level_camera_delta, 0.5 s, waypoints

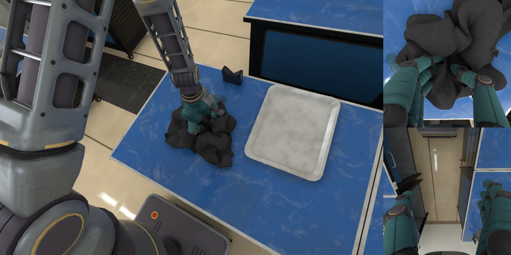R 212 519 -389, 0 100 0, 49 0 87, 202, tips 0 -119 232, 37 116 235, 0 116 235, -37 116 235. L -133 853 451, 0 100 -1, -49 -1 -87, 17, tips 0 22 229, 37 -18 232, 0 -24 234, -37 -23 233. Camera 867, -19 87 45, 98 22 0

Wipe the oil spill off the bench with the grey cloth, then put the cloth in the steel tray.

R500500500 L522503542501500500486t500485494i500505498m500510497r500508498
